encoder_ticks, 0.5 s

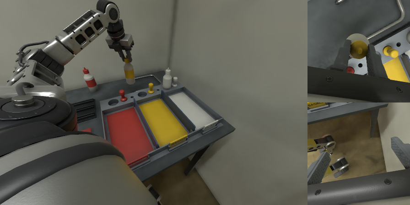R joints 84 67 -58 123 109 -80 -10, 379 -172 1055, 20 51 -84, 93 -36 0, 110. L joints 68 83 -43 90 75 -97 29, 432 547 1042, 33 17 -93, 45 -89 0, 28. Torso joints 363. Base. Head 42 42. Camera 102 56 1243, 55 50 -67, 67 -74 0
3000,2815,1386,3450,3287,1135,1932,110,2824,2990,1564,3070,2906,946,2373,28,363,0,0,2048,2526,2525

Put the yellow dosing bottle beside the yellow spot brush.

3001,2815,1386,3450,3287,1135,1933,110,2798,3002,1565,3221,2980,976,2370,19,362,0,0,2048,2525,2526
